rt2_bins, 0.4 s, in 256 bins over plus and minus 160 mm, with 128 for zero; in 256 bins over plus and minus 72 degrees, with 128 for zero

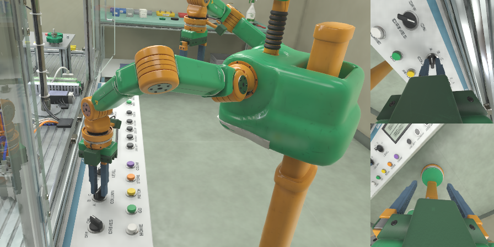R 277 30 1016, 0 0 -100, 0 -100 0, 80. L 280 392 790, 0 0 -100, 92 39 0, 16. Camera -239 828 1314, 49 -75 -44, -81 -58 9

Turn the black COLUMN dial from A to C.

0 128 128 128 128 128 128 0 128 128 127 128 128 128 255
